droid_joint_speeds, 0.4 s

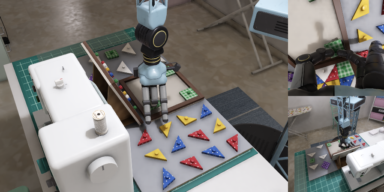R joints -34 59 6 120 -35 2 -58, 433 336 71, -5 5 -100, -64 76 7, 6, tips 0 -17 158, 30 111 168, 0 12 160, -30 111 168. Torso joints 671. Camera 6 1019 863, 41 -60 -69, -84 -55 -2

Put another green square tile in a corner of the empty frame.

[-0.03, 0.03, -0.01, -0.02, 0.01, -0.01, 0.01, 1.00, 0.000, 0.000, 0.000, 0.000, 0.000, 0.000, 0.000, -0.004, -0.004, 0.000, 0.000, 0.000, 0.000]
